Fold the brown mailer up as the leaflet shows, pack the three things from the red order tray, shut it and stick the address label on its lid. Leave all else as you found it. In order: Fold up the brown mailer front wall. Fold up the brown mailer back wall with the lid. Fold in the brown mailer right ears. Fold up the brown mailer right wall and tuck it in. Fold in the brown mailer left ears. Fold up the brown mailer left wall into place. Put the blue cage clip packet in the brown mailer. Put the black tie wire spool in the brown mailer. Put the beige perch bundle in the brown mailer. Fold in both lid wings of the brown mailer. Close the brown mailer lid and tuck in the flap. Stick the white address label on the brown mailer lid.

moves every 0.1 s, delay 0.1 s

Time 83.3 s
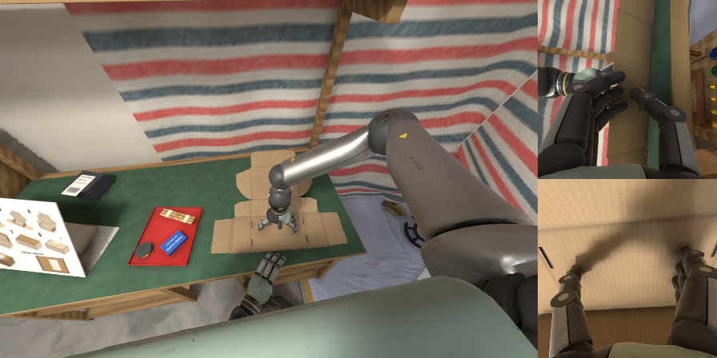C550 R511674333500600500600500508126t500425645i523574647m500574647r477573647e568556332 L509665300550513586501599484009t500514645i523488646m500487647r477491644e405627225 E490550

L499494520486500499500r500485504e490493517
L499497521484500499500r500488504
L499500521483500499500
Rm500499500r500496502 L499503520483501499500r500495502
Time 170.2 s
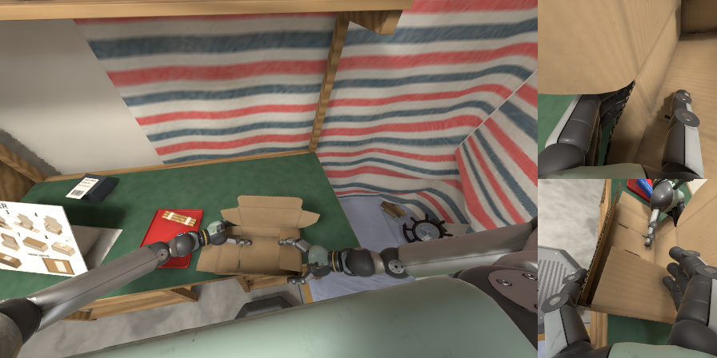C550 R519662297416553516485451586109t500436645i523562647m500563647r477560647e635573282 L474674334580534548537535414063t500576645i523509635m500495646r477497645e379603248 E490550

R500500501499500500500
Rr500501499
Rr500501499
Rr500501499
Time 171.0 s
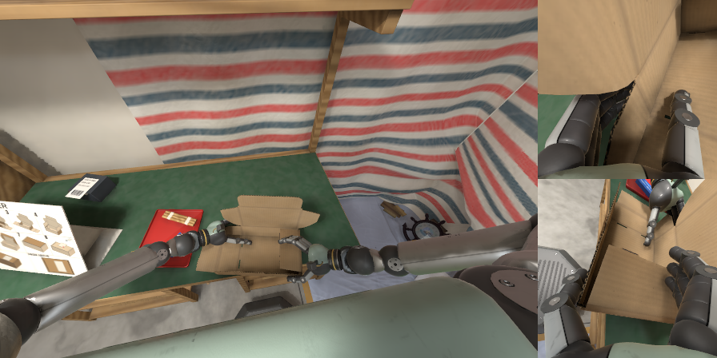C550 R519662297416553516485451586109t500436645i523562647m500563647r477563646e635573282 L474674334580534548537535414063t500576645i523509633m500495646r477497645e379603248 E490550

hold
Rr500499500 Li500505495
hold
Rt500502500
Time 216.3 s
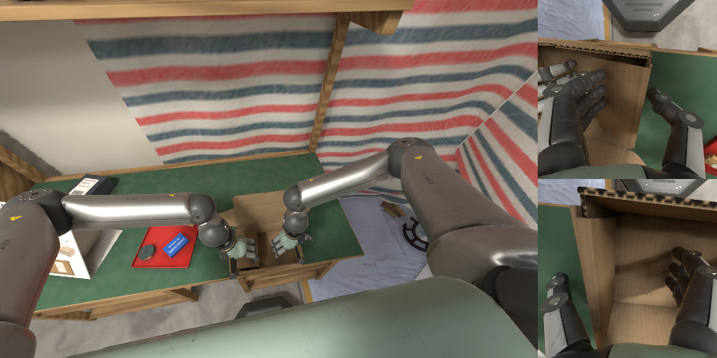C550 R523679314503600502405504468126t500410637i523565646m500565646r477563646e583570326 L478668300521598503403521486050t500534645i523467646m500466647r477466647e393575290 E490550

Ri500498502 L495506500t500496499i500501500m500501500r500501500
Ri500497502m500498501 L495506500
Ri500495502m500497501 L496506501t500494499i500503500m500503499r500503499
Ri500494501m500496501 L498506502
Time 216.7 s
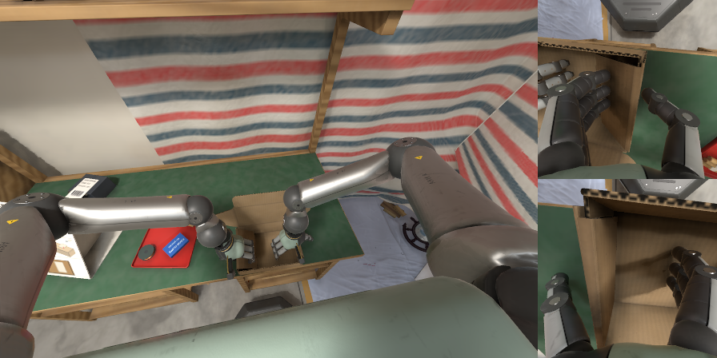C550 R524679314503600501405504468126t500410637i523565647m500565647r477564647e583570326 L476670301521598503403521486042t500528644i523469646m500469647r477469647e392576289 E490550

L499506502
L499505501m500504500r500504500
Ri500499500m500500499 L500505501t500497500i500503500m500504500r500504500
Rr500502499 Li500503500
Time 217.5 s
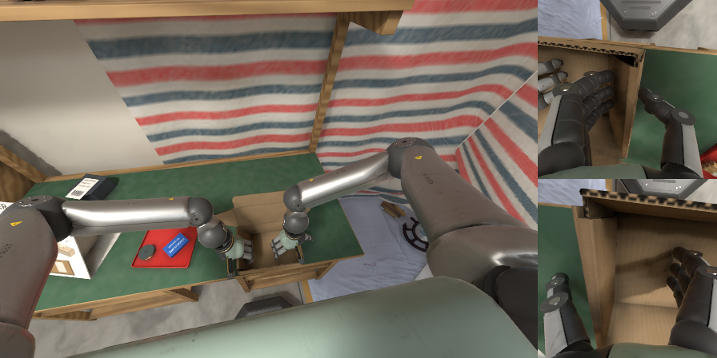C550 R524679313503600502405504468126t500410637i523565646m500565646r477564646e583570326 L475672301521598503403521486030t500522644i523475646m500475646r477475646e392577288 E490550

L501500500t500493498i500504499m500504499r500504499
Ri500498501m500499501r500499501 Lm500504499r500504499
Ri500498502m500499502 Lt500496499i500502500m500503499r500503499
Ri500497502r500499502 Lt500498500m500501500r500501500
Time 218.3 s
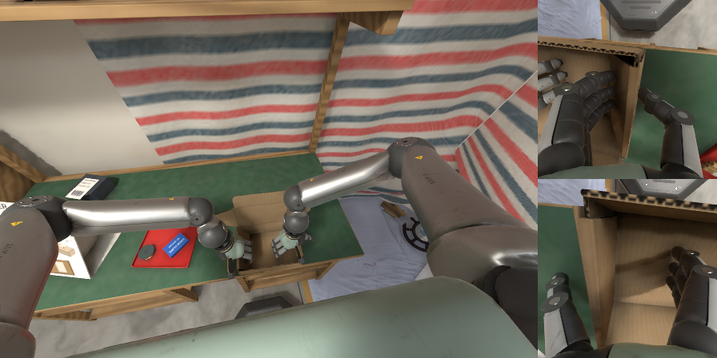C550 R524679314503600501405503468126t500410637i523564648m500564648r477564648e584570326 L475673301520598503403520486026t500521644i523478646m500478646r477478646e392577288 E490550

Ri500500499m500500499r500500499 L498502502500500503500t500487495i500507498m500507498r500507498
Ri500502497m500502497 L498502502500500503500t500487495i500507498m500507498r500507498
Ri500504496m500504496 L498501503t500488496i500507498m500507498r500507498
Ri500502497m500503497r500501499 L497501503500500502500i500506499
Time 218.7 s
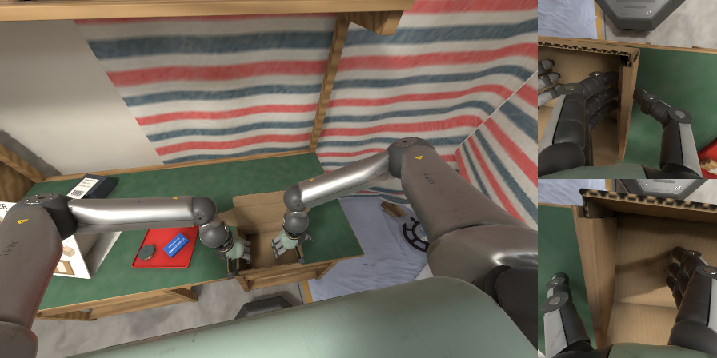C550 R524679314503600502405504468126t500410637i523566645m500565645r477564646e583570327 L474674302517599502402517486016t500515642i523482645m500482645r477482645e394577290 E490550

Ri500499500m500501500 L496502503500499503500t500488496i500507499m500507499r500507499
Ri500498502m500498502r500500501 L497503502t500488495m500508498r500508498
Rr500498503 L497503501t500487495i500508498m500509498r500509498
Ri500496504m500496503r500495504 Lt500486494i500509497m500510497r500510497
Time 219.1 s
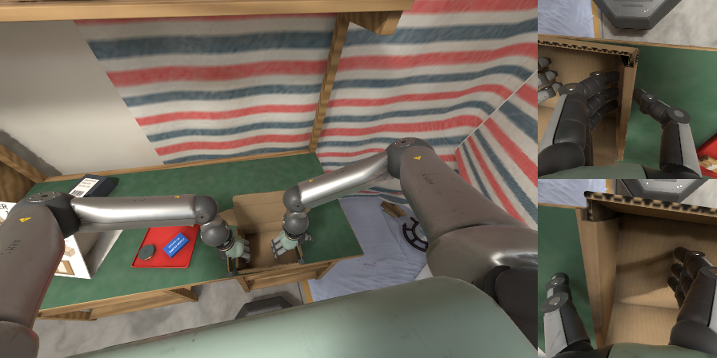C550 R524680314503600502405504468126t500410637i523566645m500566646r477566646e583571327 L473674302515599502402515485015t500514642i523482646m500482645r477481645e394577291 E490550

Ri500494504m500495503r500494504 L497503501500500501500
Ri500493504m500497502r500493503 Lt500485494r500511497
Ri500492503m500497501r500493502 Lt500484493i500510497m500511497r500512497
Ri500492501m500498499r500496500
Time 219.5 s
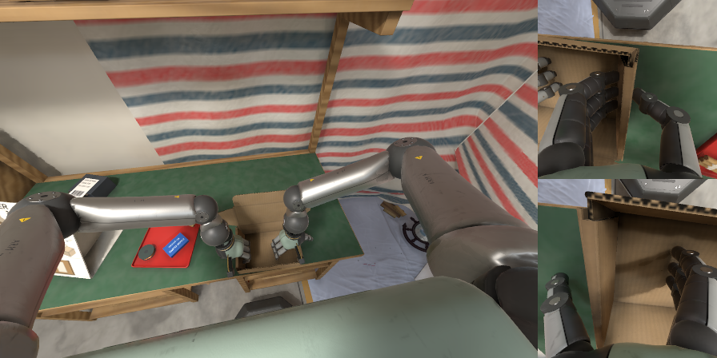C550 R523679314503600502405503468126t500410637i523564648m500563648r477564649e583570327 L473674302515599502402515485014t500514642i523482645m500482645r477482646e394577291 E490550

Ri500496500m500500499r500501498 Lt500483492i500511497m500512496r500512496
hold
Lt500481491i500512496m500513496r500513495
Ri500499499m500503499
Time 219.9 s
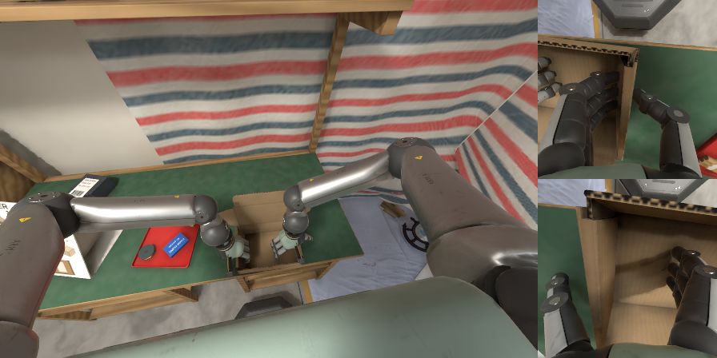C550 R523679314503600501405503468126t500410637i523565647m500563647r477564647e583570327 L473674302515599502402515486014t500514642i523482646m500482645r477482646e394577291 E490550

Ri500498499m500504500 L498502501t500480490r500514495
Ri500497499m500505500r500499500 L498501501
Ri500496500 L499500500t500479489i500513496m500514495r500514495
Ri500499501r500498501 L499499500501500500500
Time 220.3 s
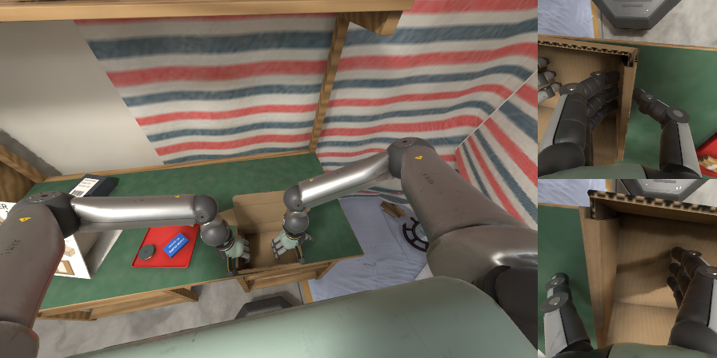C550 R524679314503600502405504468126t500410637i523562646m500565647r477565646e583570327 L473674302514599502402514485013t500514642i523483645m500483645r477483645e394577291 E490550

Ri500501501r500499500 L500498500501500499500t500477488i500514496m500515495r500515495
Ri500502501m500503500 L501497500
Ri500504501m500502500 L501496500
Lt500476488r500512496
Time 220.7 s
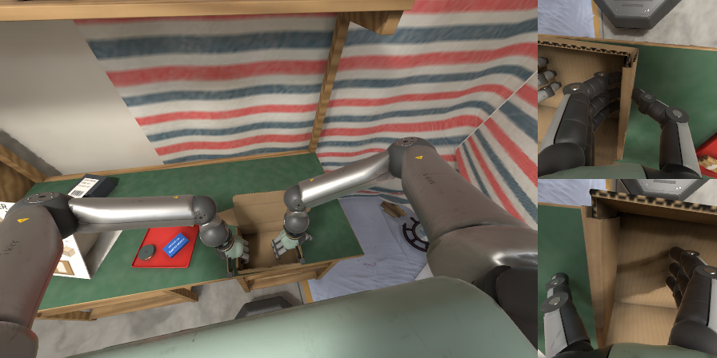C550 R524679313503600501405504468126t500410637i523561647m500566647r477563647e584570326 L473673302515599502402515486004t500511642i523490644m500489644r477489644e394577290 E490550

Ri500506500m500500499 Lt500477488i500508497m500509497
Ri500508499m500498500 Lr500510496
Ri500511498 Li500509497m500511496r500511496
Ri500513497 Lt500477487i500510496
Ri500514496
Ri500514495r500501500
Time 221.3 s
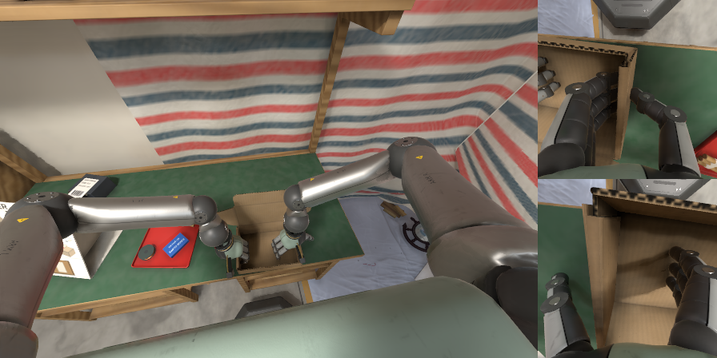C550 R524679313504600501406504467126t500410637i523568646m500564647r477563646e584570326 L473673302515599502402515486004t500511642i523489645m500489645r477489645e394577290 E490550

Ri500499500
Ri500492502r500503501
Ri500490503r500504501
R501501498t500517508i500493502m500497500r500497500
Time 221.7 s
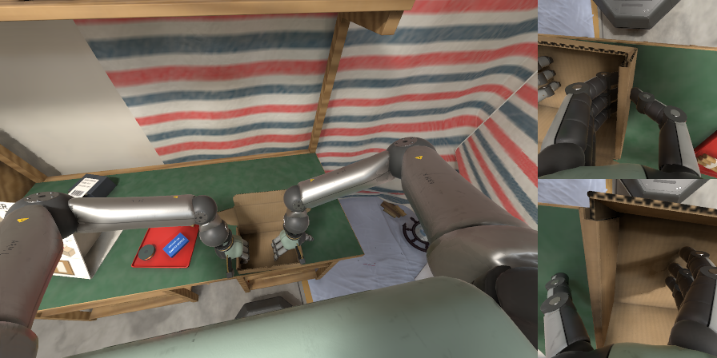C550 R524679313503600502406504467126t500410637i523570645m500564647r477563647e584570326 L473673302515599502402515486004t500511642i523489645m500489645r477489645e394577290 E490550

R501490498t500521508i500493501m500493500r500493500
R500478498t500522507i500491501m500490500r500490500 L502497500
R498468498t500517503i500489500m500489500r500490500
R498461498t500513501i500489500m500489500r500490500e494469507
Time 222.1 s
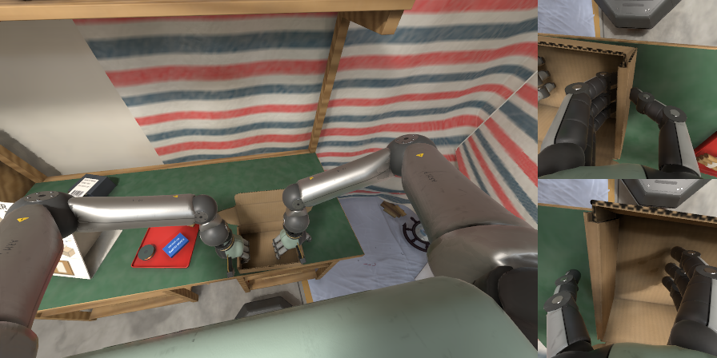C550 R524673313505600502406506467108t500430645i523560647m500556647r477555647e583566327 L474672302515599503402515486004t500510642i523489645m500489645r477489645e394576290 E490550

R500456499t500510500i500489500m500489500r500490500e494458507 Lr500512495
R501454500t500509500i500489500m500489500r500490500e497454505
R502455500500498499500t500509499i500488500m500488500r500489499e499454501 Le500498501
R505458502499494499500t500510500i500488500m500488500r500489500
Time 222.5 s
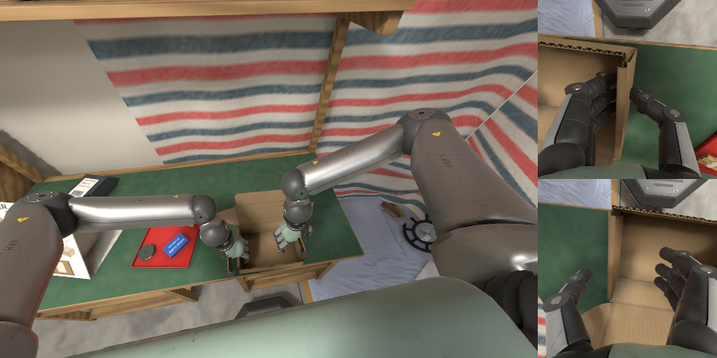C550 R524654313506600503406506467083t500442645i523546647m500543647r477543647e582546329 L474672302515599503402515486004t500510642i523489645m500489645r477489645e394576290 E490550

R508459507499488499500t500511500i500488500m500488500r500489500e512459494 L499499501
R513461514499484500500t500512500i500488500m500495500r500490500e516456488 L498500503
R516461522498483500500t500512500i500495500m500495500r500495500 L496500507
R518463526498483499500t500511500i500495500m500496500r500496500 L495500511500499500500
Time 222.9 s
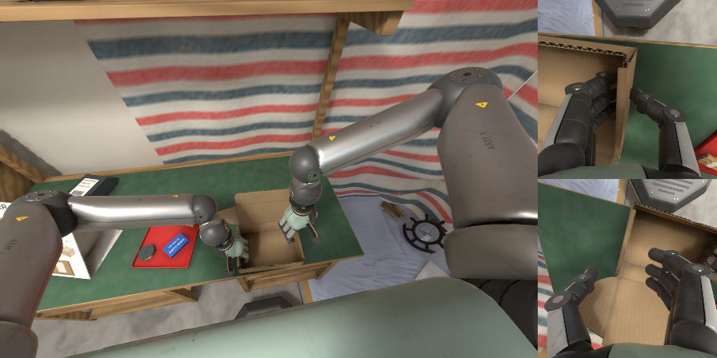C550 R528637318506600503414507449060t500454645i523533647m500532647r477531647e590529325 L473672303515599503402515486004t500510642i523489645m500489645r477488645e394575290 E490550

R517467529499483499500t500510500i500496500 L493500514
R513473528499483500500t500511500 L492500517
R506481524499483500500t500503499m500498499r500498499e506488492 L491499517
R500486523500483501500t500512497i500493498m500493498r500493498 L490498519
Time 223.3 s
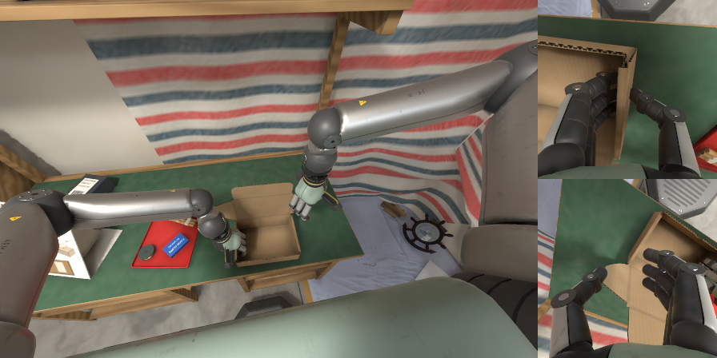C550 R534623330505600502430505429045t500465645i523529647m500528647r477528647e597522319 L470673310515599502402515485004t500510642i523489645m500489645r477488645e392574290 E490550

R495490522501483503500t500502500i500499500m500501500r500500499 L489498520500499500500
R494492522501483505500t500503500i500499500m500500501r500499500 L489499521e500493502
R494494523501484506500i500503501m500503501r500503501 L490499522500499500500
R494494524501484506500 L490499523
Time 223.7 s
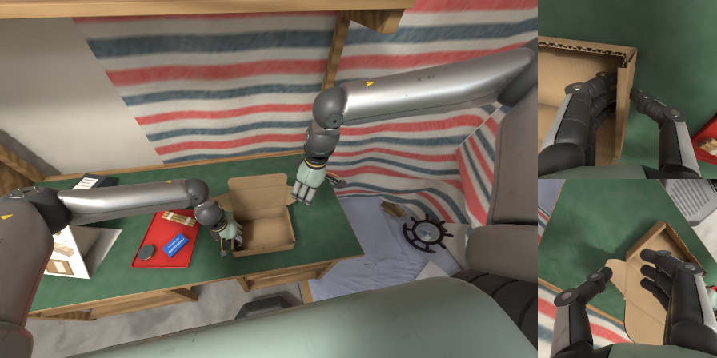C550 R533619340499600503450502413039t500470645i523526646m500527647r477526646e599521317 L465672319515599502402515484004t500510642i523489645m500489645r477488645e392571290 E490550

R493495524501484505500 L490499522
R492495525502484506500 L489499521501499500500
R490495527502483506500r500501500 L489499519
R490495528501483506500 L490499517500499500500
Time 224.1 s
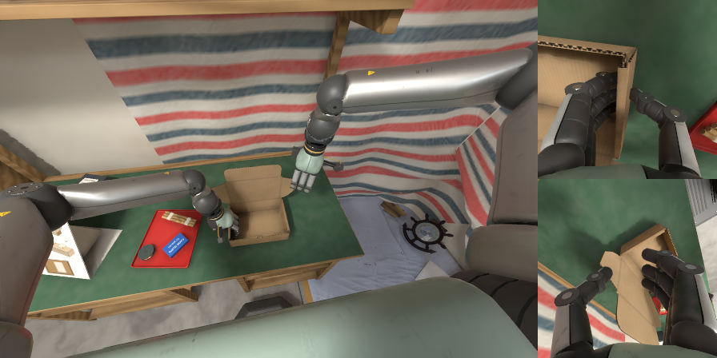C550 R529617351490599503472500404040t500470645i523528647m500528647r477527646e599522318 L460672329515599503403516483004t500510642i523489645m500489645r477488645e393570291 E490550

R490496528501484506500 L491499517
R491497529501484506500 L491500515
R490497531501483506500 L493500511
R489497532501484505500 L495499508t500478488i500510496m500512495r500513494
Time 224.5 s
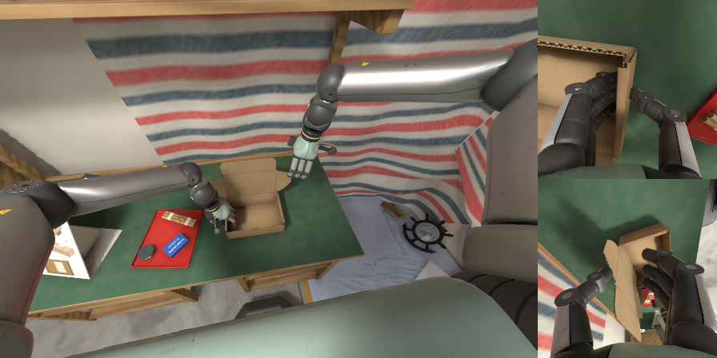C550 R525616364481598500497499400040t500470645i523528647m500528647r477528646e594524321 L456672336515599502403516482004t500510642i523489645m500489645r477488645e393570292 E490550

R488498532502484505500 L497499506
R490499527502487505500 L498499503
R495499513501493503500
hold
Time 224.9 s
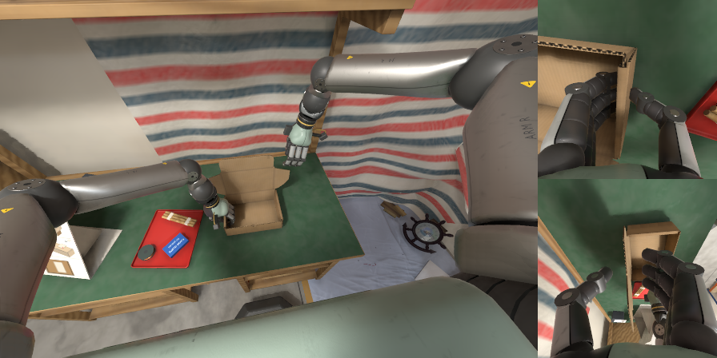C550 R520616377474596496518501402040t500470645i523528647m500528647r477528646e587525324 L456672338515599503403516482004t500510642i523489645m500489645r477488645e394570292 E490550

hold
hold
hold
hold
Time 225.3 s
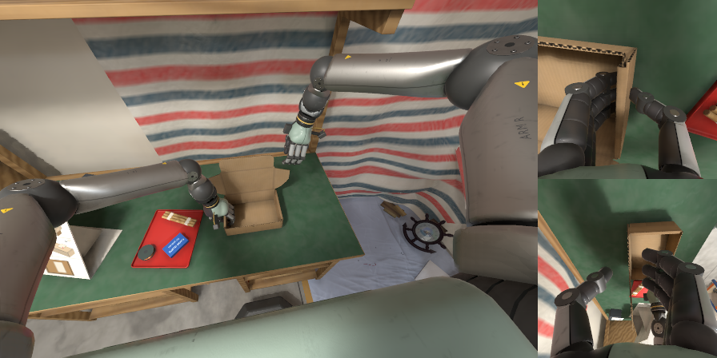C550 R520615377474596496519501402040t500470645i523528647m500528647r477528646e587525324 L455672338515599503403515482004t500510642i523489645m500489645r477488645e394570292 E490550

L498500499
R500499498
hold
hold
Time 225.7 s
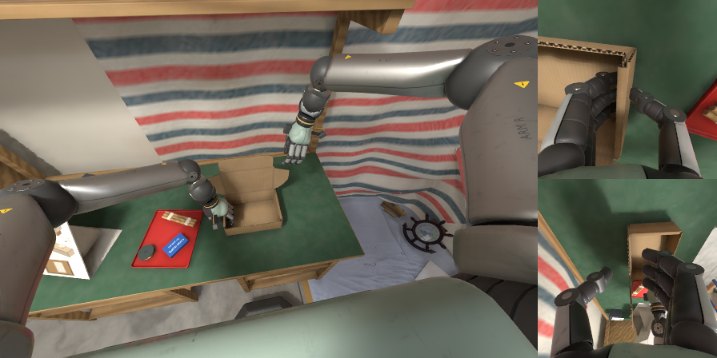C550 R520615377474596496519501402040t500470645i523528647m500528647r477528646e587525324 L455672338515599503403516482004t500510642i523489645m500489645r477489645e394570292 E490550

hold
L500498499t500487494i500506498m500507497r500507497
Lt500499500i500501500m500501500r500501500
L500497499t500501500i500499500m500499500r500499500
L501495499
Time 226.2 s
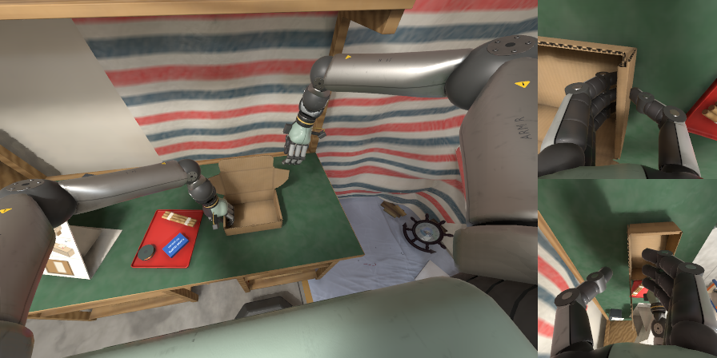C550 R520615377474596496519501402040t500470645i523528647m500528647r477528646e587525324 L455672338515599503403515482006t500511643i523488646m500488646r477488646e394569292 E490550

L501490499t500500499i500499499m500499499r500499499e500493502
L500485499t500500499m500499500
L500478500t500504500i500496500m500496500r500496500
L500474499t500512501i500490501m500491501r500490501
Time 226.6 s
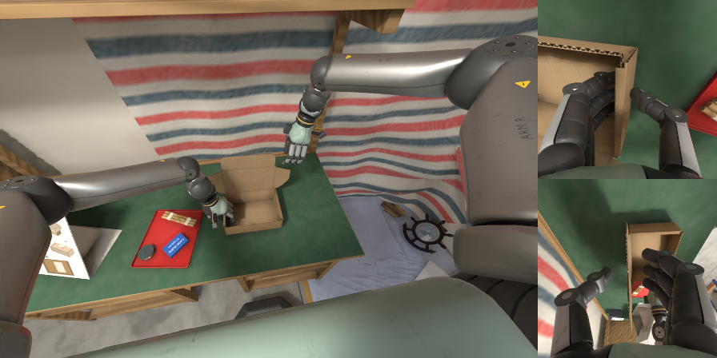C550 R520615377474596496519501402040t500470645i523528647m500528647r477528646e587525324 L455667338515599503403515482009t500513643i523486645m500486645r477486645e392566292 E490550

L500470497t500516502i500487501m500488501r500487501
L499470495t500516502i500487501m500487501r500486501
L497474493t500515501i500487501m500487501r500487501
L495480491t500514500i500488500m500487500r500488500
